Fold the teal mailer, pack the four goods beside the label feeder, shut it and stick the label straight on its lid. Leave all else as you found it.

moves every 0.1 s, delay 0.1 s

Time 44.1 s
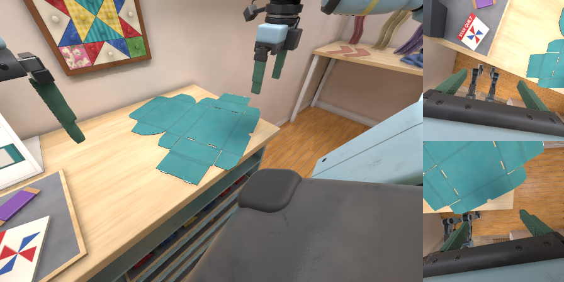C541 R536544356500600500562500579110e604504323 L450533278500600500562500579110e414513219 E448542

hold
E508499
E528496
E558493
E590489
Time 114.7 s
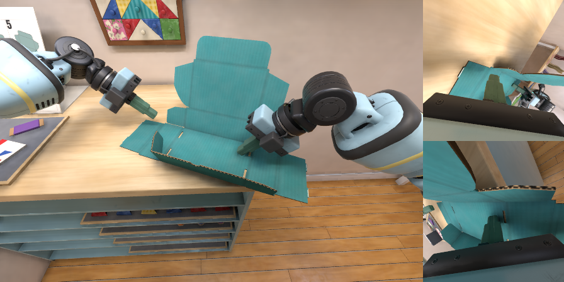C545 R519582322446583517579556477000e613567282 L459575352570571495571430513000e395539282 E497546

L514507525
L524505512
L532504500501499500500e508497504
L522502494
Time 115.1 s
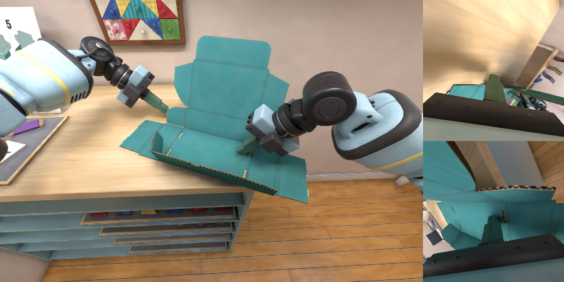C545 R519582322446582517579557477000e613567282 L467577360571571495571430513000e409541289 E497546

L505500492
L494497486
L490496480
L491497477
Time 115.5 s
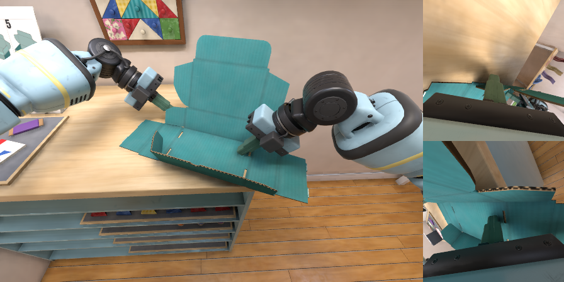C545 R519582322446582517579557477000e613567282 L471577356571571496571430513000e404539287 E497546

L495499477
L500499480
L505498483
L510497486
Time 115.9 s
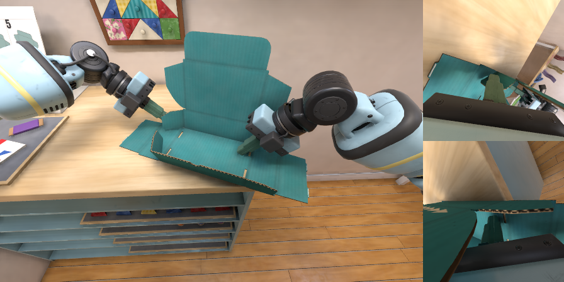C545 R519582322446582517579557477000e613567282 L469576346571571496571430513000e393538281 E497546

L513496489
L516496492
L517497494
L518498494e506494504
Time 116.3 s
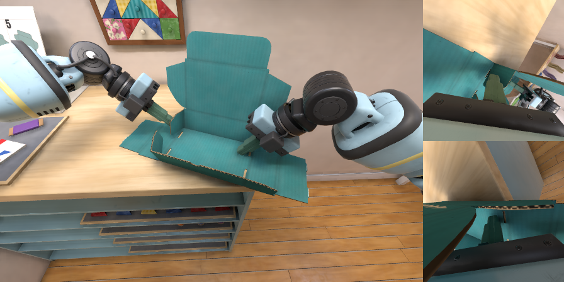C545 R519582322446582517579557477000e613567282 L474574341570571496571430513000e392537280 E497546

L518498494
L516499494
L514500495
L513502498
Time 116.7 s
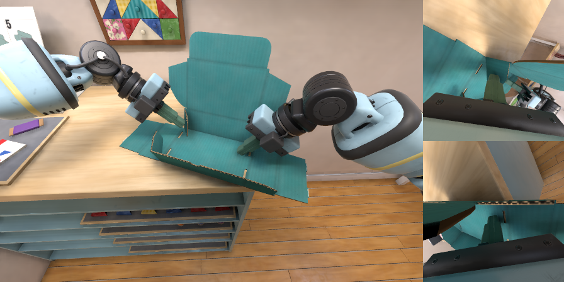C545 R519582322446582517579557477000e613567282 L482573338570571496571430513000e394535281 E497546

L511503501
L506502502
L502501502
hold
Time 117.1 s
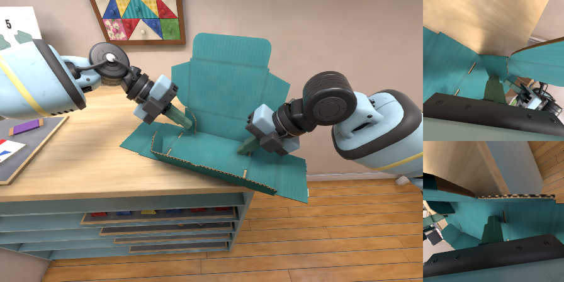C545 R519582322446582517579557477000e613567282 L486573337571571496571430513000e396535283 E497546

hold
hold
hold
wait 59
L480499506499501500500
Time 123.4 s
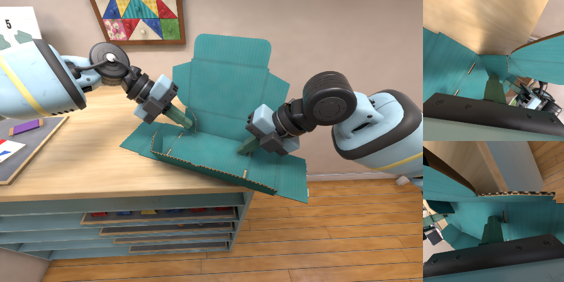C545 R519582322446582517579557477000e613567282 L486573338571571496571430513000e396535283 E497546

L460495510
L456488506e481495487
L465483498500501501500
L480479495503503505500
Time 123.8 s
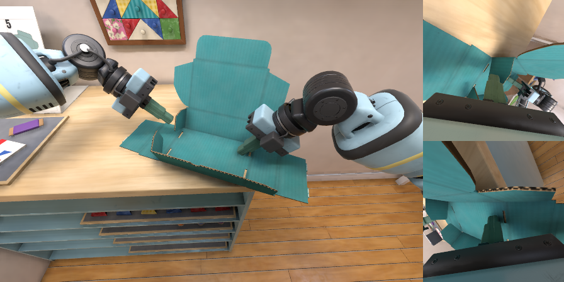C545 R519582322446583517579556477000e613567282 L472569339571571495571430513000e391535279 E497546

L493479495505505509500
L499479494506507512500
L499481494506507511500
L499488497504504507500
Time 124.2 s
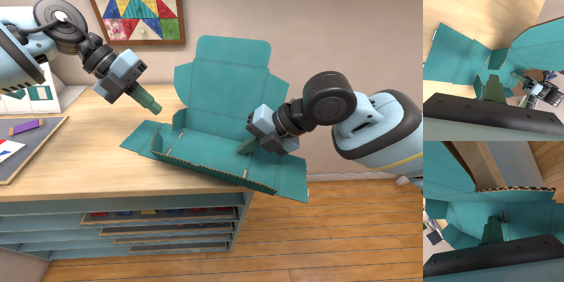C545 R519582322446582517579557477000e613567282 L468560336560580495580440501000e389528277 E497546

hold
hold
hold
hold
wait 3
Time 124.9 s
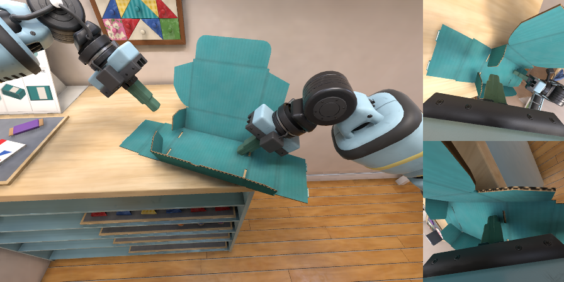C545 R519582322446582517579557477000e613567282 L467558336557582496582443498000e390525277 E497546

L509503497502504506540
L518504493503508512540
L523503491504509515540e525480510
L522502490505509516540
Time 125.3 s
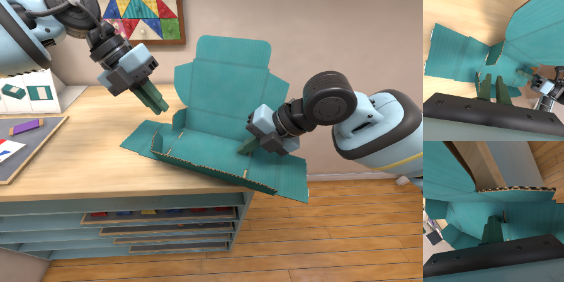C545 R519582322446582517579557477000e613567282 L472559333547588495588453490019e394522279 E497546

L521502490505509516534
L521502491504509515500
L521502491504509515500
L520504492504508515500
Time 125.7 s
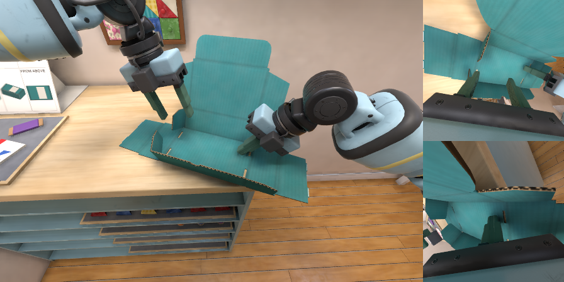C545 R519582322446582517579557477000e613567282 L482559329525597496594475476060e406514283 E497546

L518514494503505513500
L515526496502503510500e524499506
L512533496501502509500
L510532496500501508500
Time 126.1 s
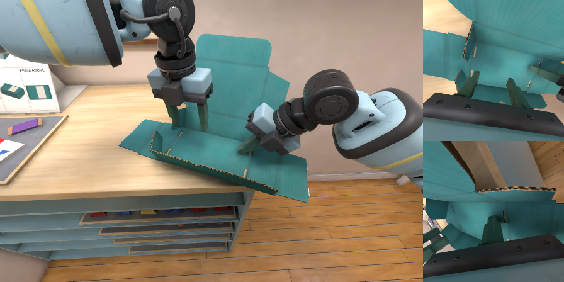C545 R519581322446582517579557477000e613566282 L489566325506600499595494468060e418509286 E497546

L507524498500500505500
L502518499
L500515501
L499515501
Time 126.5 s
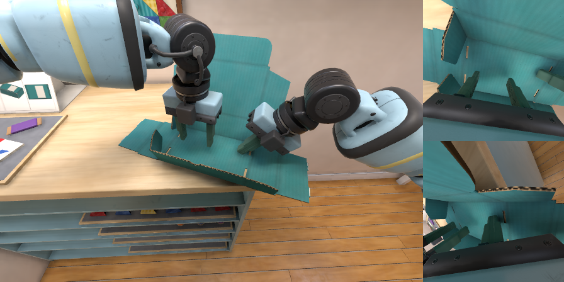C545 R519581322446582517579557477000e613566282 L491575324500600500595500468060e424512288 E497546

L500515501
L500513501
L500508501
hold
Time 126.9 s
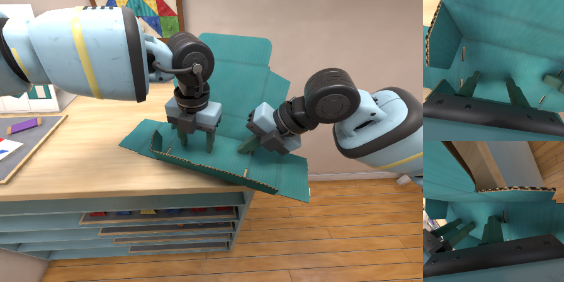C545 R519581322446582517579557477000e613566282 L491581324500600499595500468060e423515289 E497546

L500501501
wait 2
L500504501
L500507501
L500508501
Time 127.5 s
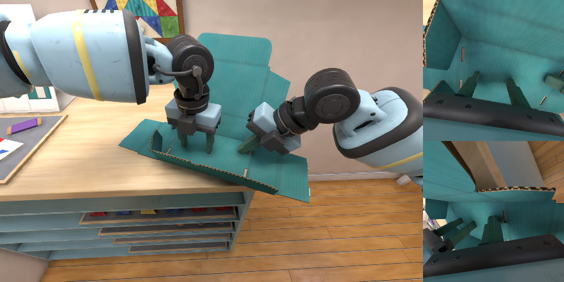C545 R519581322446582517579557477000e613566282 L491581324500600500595500468060e423516289 E497546

L500510501
L500511501
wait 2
R507497496 L500512501
R515492492497501499500
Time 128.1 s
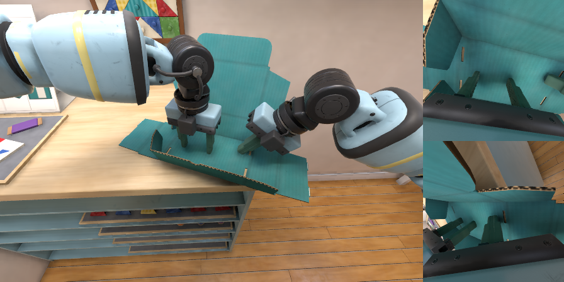C545 R519581322446582517579557477000e613566282 L491581324500600500595500468060e423516289 E497546

R528494490496506503500
R537498491495511506500
R541499492494513508500 L500511501
R540499494494514509500
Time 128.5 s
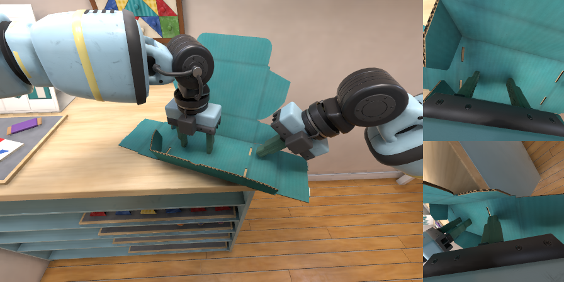C545 R532578317444581519573559465000e622565274 L491581324500600500595500468060e423516289 E497546

R534500501494513509500
R526501507495512508500
R522501511495512508500
R522501514495511508500
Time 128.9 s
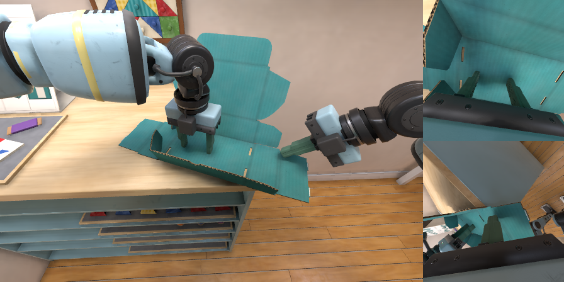C545 R545578318438575524557564448000e634563259 L491581324500600500595500468060e423516289 E497546

R519503527497507505500e502498497
R511505539
R490504535
R472503523
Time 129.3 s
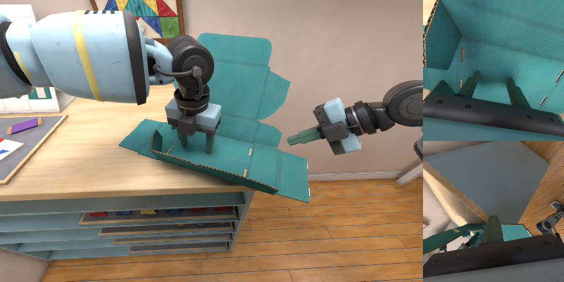C545 R552579330435572526548565441000e635563258 L491581324500600500595500468060e423516289 E497546

R475501508
R489499497
R495497486
R494495480
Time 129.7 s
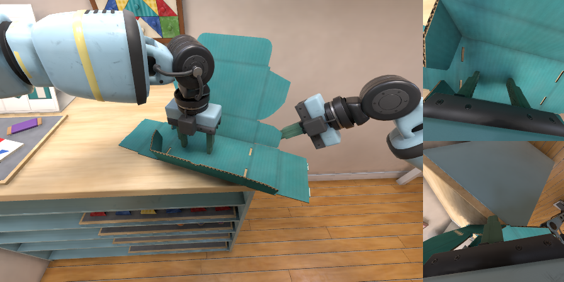C545 R543578331436572527548565441000e629566266 L491581324500600500595500468060e423516289 E497546

R492497478
R492501481
R489502486
R486500491
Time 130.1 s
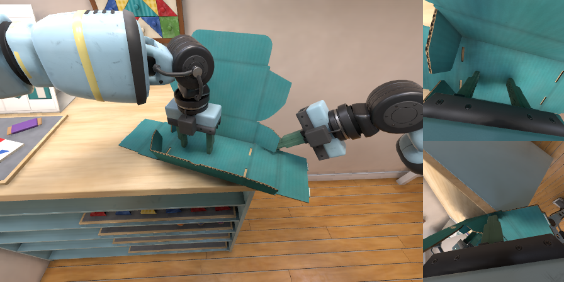C545 R540577322436572527548565441000e631565263 L491581324500600500595500468060e423516289 E497546

R484498495
R483497499
R482497503
R482497506
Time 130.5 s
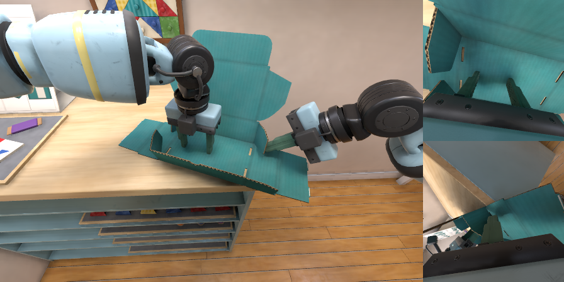C545 R533576320436572527548565441000e629566266 L491581324500600500595500468060e423516289 E497546

R481496505e487500516
R481496504
R482497505
R485499507
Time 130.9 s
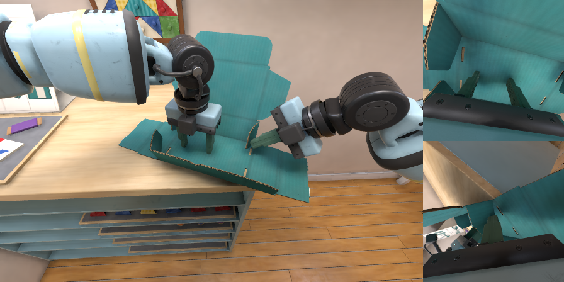C545 R525574322436572527548565441000e623567273 L491581324500600500595500468060e423516289 E497546

R488502509
R492504510
R496503507
hold
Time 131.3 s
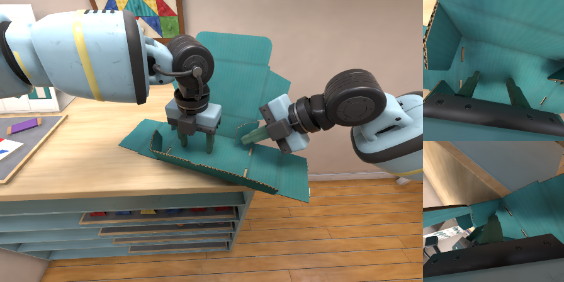C545 R521575325436572527548565441000e618568277 L491581324500600500595500468060e423516289 E497546

hold
hold
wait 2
R501502502
hold
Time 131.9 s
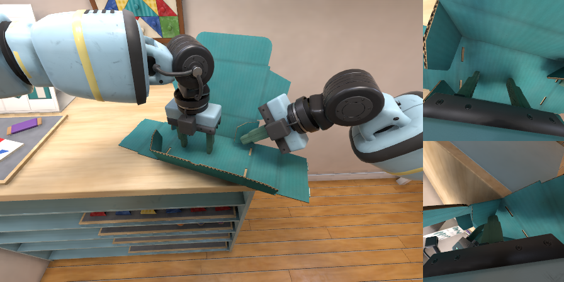C545 R521575325436572527548565441000e618568277 L491581324500600500595500468060e423516289 E497546

hold
hold
hold
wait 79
R517493492500501501500
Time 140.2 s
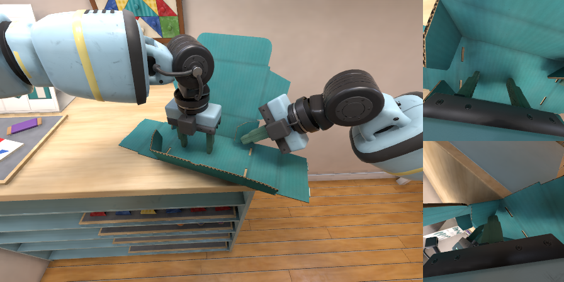C545 R521575325436572527548565441000e618568277 L491581324500600500595500468060e423516289 E497546

R532487483501501500500
R532491481500498496500
R522500482497495493500
R516503483496494491500
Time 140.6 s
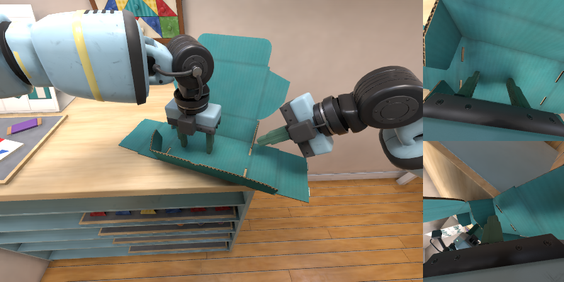C545 R531571319437573527549564442000e626564270 L491581324500600500595500468060e423516289 E497546

R514503482496494490500
R511502479496492489500
R508501475496490488500
R505500473496490488500
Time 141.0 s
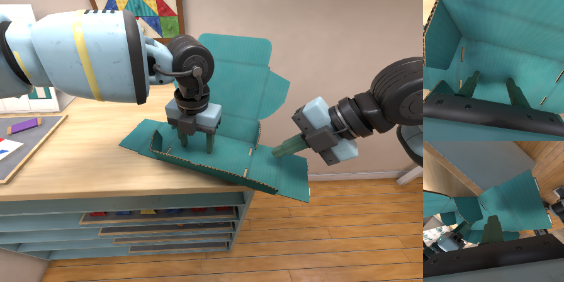C545 R537572311446582517563553444000e628561269 L491581324500600500595500468060e423516289 E497546

R504500472496490488500
R504500473497490488500e494488510
R503500473497490488500
R498501473498494492500
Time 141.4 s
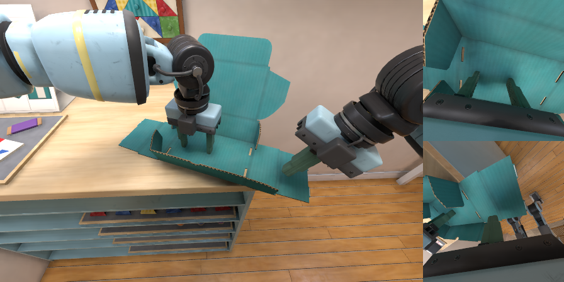C545 R539572298460591506579538453000e626556273 L491581324500600500595500468060e423516289 E497546

R492502474
R490503474499499500500
R487504477499500501500
R479507489500502505500
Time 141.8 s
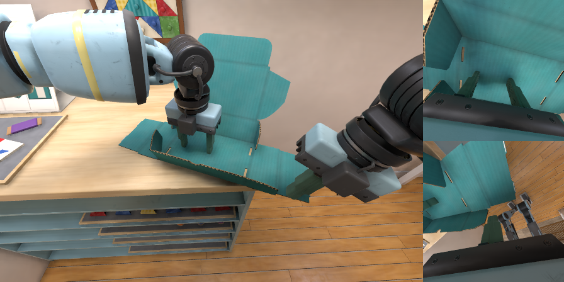C545 R537572286466594503584532457000e624555276 L491581324500600500595500468060e423516289 E497546

R473509503500503509500
R482507510500502507500
R496503512
R505498516
